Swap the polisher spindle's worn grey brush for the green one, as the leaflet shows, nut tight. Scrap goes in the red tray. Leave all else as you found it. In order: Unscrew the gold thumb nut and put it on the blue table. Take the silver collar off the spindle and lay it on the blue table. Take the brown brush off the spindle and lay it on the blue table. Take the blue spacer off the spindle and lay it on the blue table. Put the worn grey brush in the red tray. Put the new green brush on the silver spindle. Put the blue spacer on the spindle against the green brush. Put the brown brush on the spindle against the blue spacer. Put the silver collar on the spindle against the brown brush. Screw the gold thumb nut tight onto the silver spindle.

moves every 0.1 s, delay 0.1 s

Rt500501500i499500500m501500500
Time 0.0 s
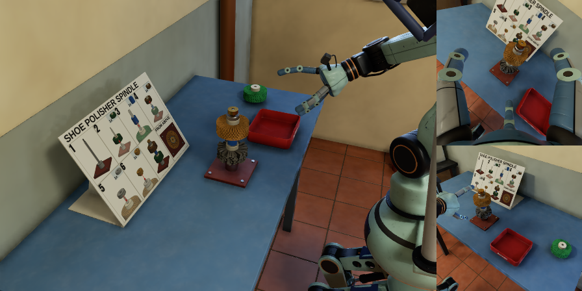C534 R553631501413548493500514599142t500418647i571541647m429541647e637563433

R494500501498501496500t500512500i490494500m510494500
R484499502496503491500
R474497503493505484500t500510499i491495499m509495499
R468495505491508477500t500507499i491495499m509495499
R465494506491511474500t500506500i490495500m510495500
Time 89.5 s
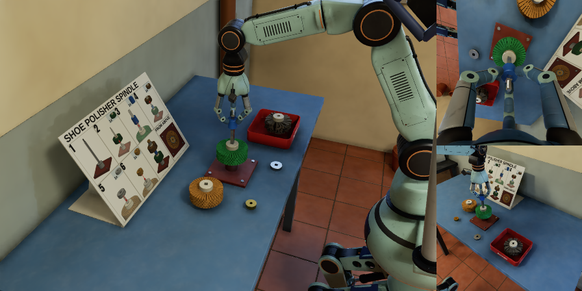C534 R510655506500600499416500554024t500480646i517509646m482510646e590570481

R499526501
R499523500
R500518500
R500511500
R500506500
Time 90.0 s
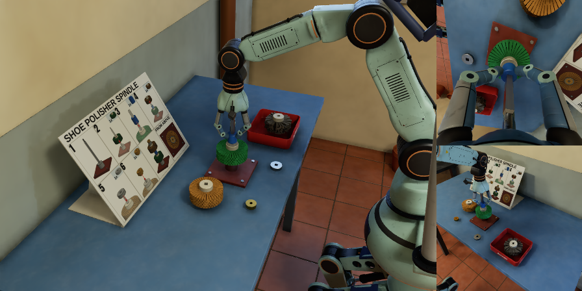C534 R510665507500600499416500554024t500480646i518509646m482509646e587572482

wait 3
Rt500505498i493497497m507497497
Rt500499500i499500500m501500500
Rt500498500i502501500m498501500
Rt500496500i503502500m497502500
Rt500491500i508505500m492505500
hold
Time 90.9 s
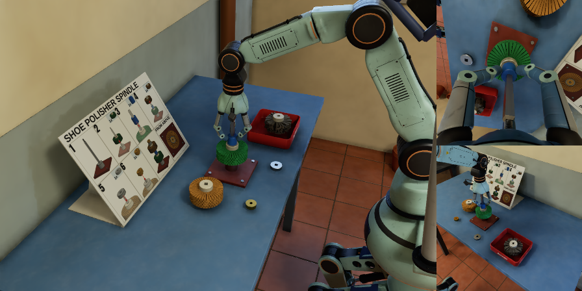C534 R510666507500600500416500554034t500474646i522512646m478512646e587572482

hold
Rm498502500
R500494500
R500483499i500501500
R500473499
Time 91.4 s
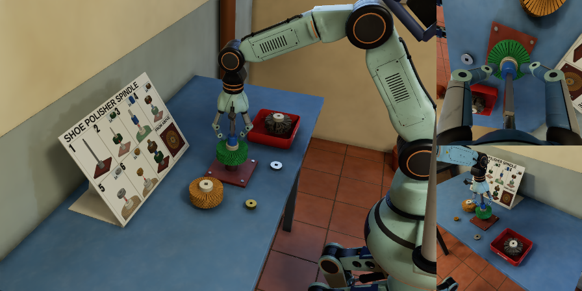C534 R510664507500600499416500554046t500469646i527515647m473515646e588572482

R501466499
R500463499
R500463499
R500464499
R500464498501499501500
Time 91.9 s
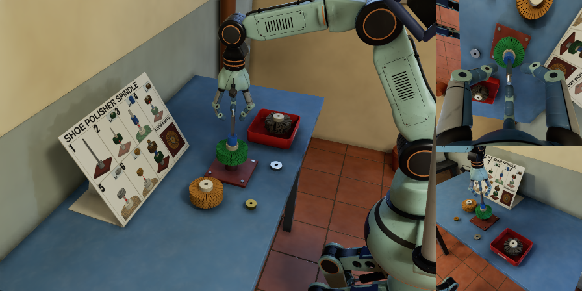C534 R510643506499600500416500554046t500469646i527516647m473516646e593569480

R498471491502498502500
R496482481502497504500
R493500470503496507500
R492517463504494509500
R492530459505493511500t500488500i511506500m490506500
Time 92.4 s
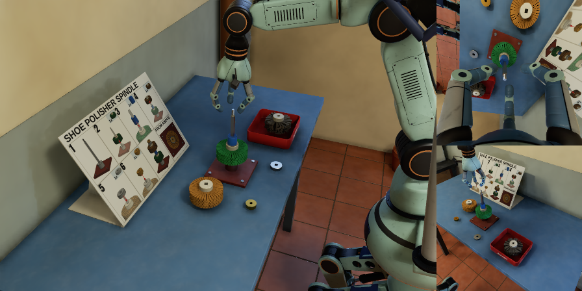C534 R507638494489599505413488548046t500469646i527516647m473516646e599565476

R492536461506493513500t500476500i521512500m479512500
R491539464506492514500t500467500i529516500m471516500
R490541466505492514500
R490544468505492513500i512507499m488507499
R491545474505493511500
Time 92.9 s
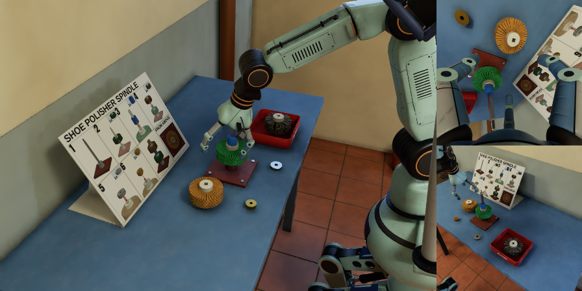C534 R501660474465593513413462533114t500434647i556532647m444532647e601564472

R492541481504494509500
R493531489502496507500
R496520496501498504500
R498509499500499502500
hold
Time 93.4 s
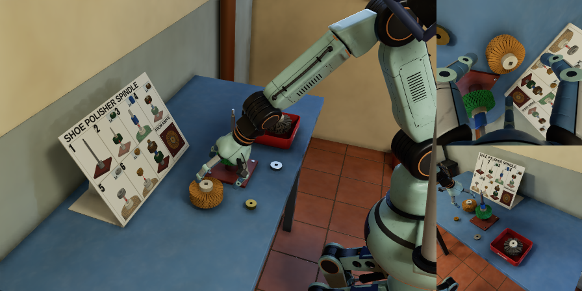C534 R497674469454588514416452526117t500433647i557533647m442533646e595566470

hold
R498508501
R495517502
R492523503
R492526503
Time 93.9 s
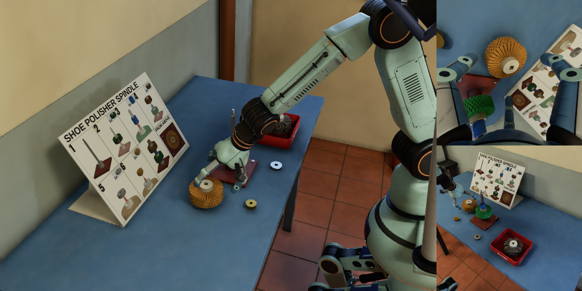C534 R495680469454588514416452526117t500433647i557533647m442533646e590569470

R492525503
R493521503t500506500i495497500m505497500
R494517503
R496512502t500505500i495497500m505497500
R498508501i495497500m505497500
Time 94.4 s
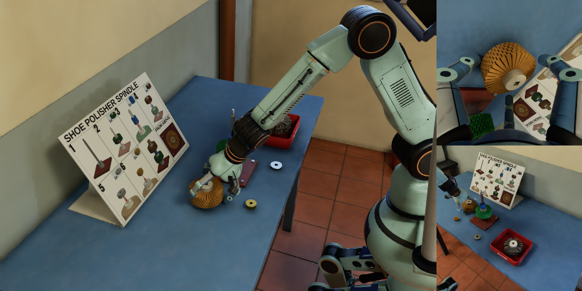C534 R492691471454588514416452526106t500439647i553530646m447530646e581574470

R500503500t500501500i495497500m505497500
R500503500t500501500i499500500m505497500
R500503500t500502500m505497500
R499503500t500503500m501500500
Rt500504500
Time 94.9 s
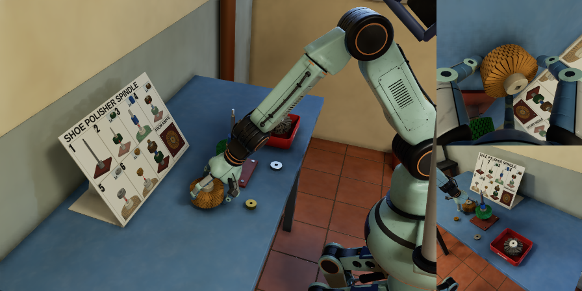C534 R492692471454588514416452526099t500443646i551530646m451528646e581574470

R499502500t500504500
Rt500501501i495497501m505497501
Rt500507501i486491500m514491500
Rt500514499i478487498m523486497
Rt500517499i476486497m524486496
hold
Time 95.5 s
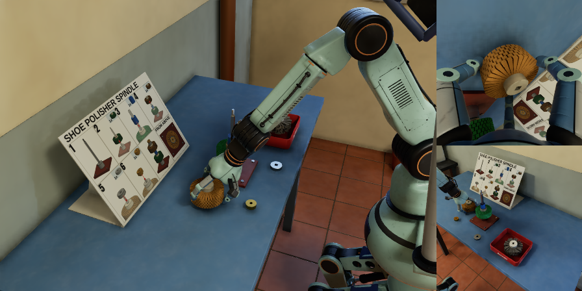C534 R492692471454588514416452526094t500445646i549528647m453527647e581574470

hold
hold
R499491500
R499478500
R500464501500502500500
R502455502500503500500
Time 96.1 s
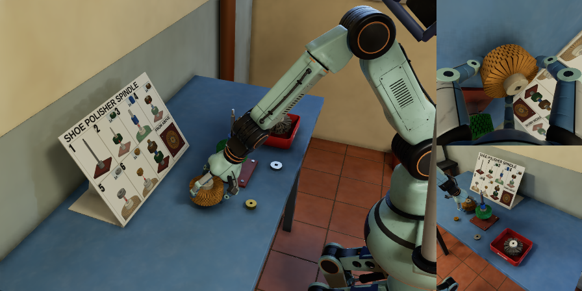C534 R492686471454588514416452526094t500445647i549528647m453526646e586571470

R503448503500504500500
R505447506500505500500
R506448510500506500500i476489497
R508447515500506500500
R510450519500506500500
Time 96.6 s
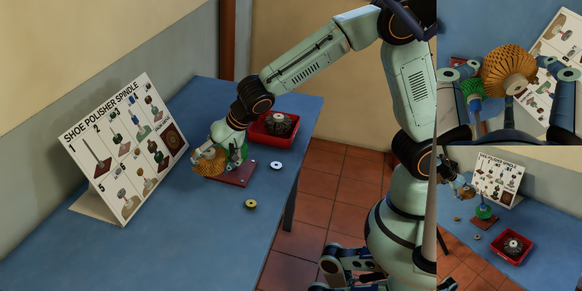C534 R494658475456588518419452533094t500445647i549528647m453526646e601564472

R512452523500507500500
R514457528500507500500
R516461532500506500500
R519466536501506500500
R521472539501505499500
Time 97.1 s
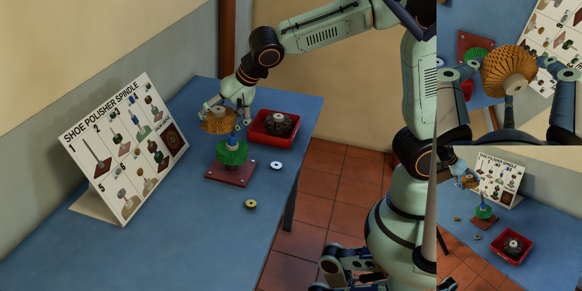C534 R502634490457588522423452543094t500445647i549528646m453526646e615560473

R520483539500504499500
R518495535500504500500
R512506523
R504512509
R500510502i477488498m524489497
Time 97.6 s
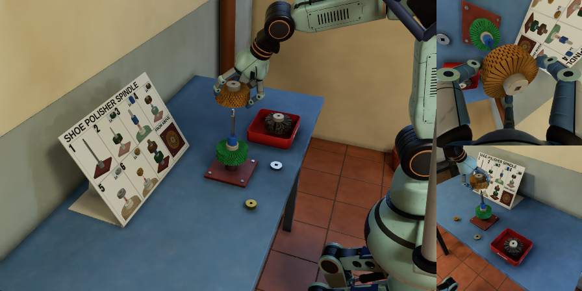C534 R511629506459588525426452547094t500445647i549528646m453526646e620559472

R500504500
hold
hold
R499502500500501499500
R499506499
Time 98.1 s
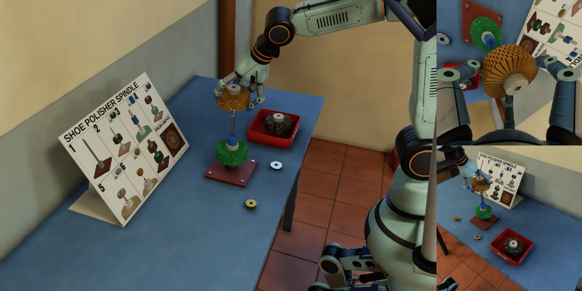C534 R511632506459588525426452547094t500446647i549528647m453527647e619559473

R499509499500501499500
R500510500
R500511501
R500511501
R500511500
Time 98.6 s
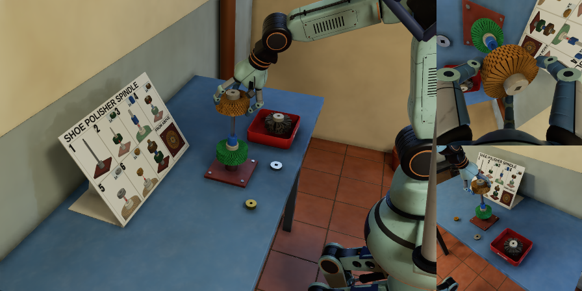C534 R511637506461588526426453548094t500446647i549528647m453527647e617559473

R501512499
R500514500
R499518501
R500524501
R500528501i476489497m523487496
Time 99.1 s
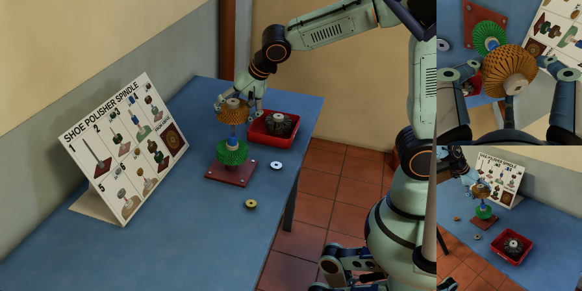C534 R511646506461588526426453548094t500445647i549528647m454527647e615560474

R500525500
R500519500
R500514500
R500511501
hold
